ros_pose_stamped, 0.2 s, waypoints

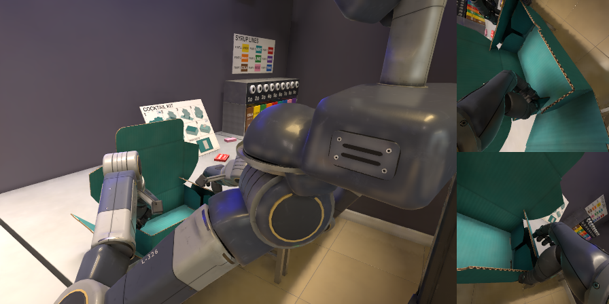R 491 -23 969, 34 -16 -93, 90 -23 37, 85, tips 14 -4 124, 20 97 125, 4 95 125, -12 91 122, -28 93 108. L 534 205 931, 34 24 -91, -28 95 14, 0, tips 15 -38 124, 21 -51 125, 4 -49 125, -12 -46 119, -28 -49 110. Base. Camera -110 499 1368, 68 -66 -31, -69 -72 4
right_pose: {position: {x: 0.4913, y: -0.0226, z: 0.9690}, orientation: {x: 0.779, y: 0.597, z: 0.089, w: 0.170}}
right_gripper: {position: 0.0846}
right_thumb: {thumb_x: 0.0137, thumb_y: -0.0039, thumb_z: 0.1239}
right_index: {index_x: 0.0201, index_y: 0.0968, index_z: 0.1255}
right_middle: {middle_x: 0.0040, middle_y: 0.0946, middle_z: 0.1254}
right_ring: {ring_x: -0.0125, ring_y: 0.0908, ring_z: 0.1219}
right_little: {little_x: -0.0279, little_y: 0.0927, little_z: 0.1079}
left_pose: {position: {x: 0.5342, y: 0.2050, z: 0.9305}, orientation: {x: -0.128, y: 0.968, z: 0.099, w: 0.191}}
left_gripper: {position: 0.0000}
left_thumb: {thumb_x: 0.0149, thumb_y: -0.0380, thumb_z: 0.1240}
left_index: {index_x: 0.0212, index_y: -0.0507, index_z: 0.1255}
left_middle: {middle_x: 0.0040, middle_y: -0.0495, middle_z: 0.1253}
left_ring: {ring_x: -0.0124, ring_y: -0.0463, ring_z: 0.1190}
left_little: {little_x: -0.0277, little_y: -0.0493, little_z: 0.1096}
base: {forward: 0.0000, left: 0.0000, turn_left: 0.000}

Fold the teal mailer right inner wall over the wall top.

right_pose: {position: {x: 0.4950, y: -0.0194, z: 0.9662}, orientation: {x: 0.761, y: 0.624, z: 0.074, w: 0.159}}
right_gripper: {position: 0.0827}
right_thumb: {thumb_x: 0.0154, thumb_y: -0.0024, thumb_z: 0.1242}
right_index: {index_x: 0.0211, index_y: 0.0955, index_z: 0.1258}
right_middle: {middle_x: 0.0040, middle_y: 0.0942, middle_z: 0.1254}
right_ring: {ring_x: -0.0125, ring_y: 0.0906, ring_z: 0.1220}
right_little: {little_x: -0.0278, little_y: 0.0938, little_z: 0.1078}
left_pose: {position: {x: 0.5334, y: 0.2044, z: 0.9241}, orientation: {x: -0.126, y: 0.969, z: 0.101, w: 0.186}}
left_thumb: {thumb_x: 0.0187, thumb_y: -0.0720, thumb_z: 0.1070}
left_index: {index_x: 0.0183, index_y: -0.0292, index_z: 0.1149}
left_middle: {middle_x: 0.0046, middle_y: -0.0458, middle_z: 0.1238}
left_ring: {ring_x: -0.0117, ring_y: -0.0434, ring_z: 0.1173}
left_little: {little_x: -0.0276, little_y: -0.0493, little_z: 0.1097}
base: {forward: 0.0001, left: 0.0001, turn_left: 0.000}
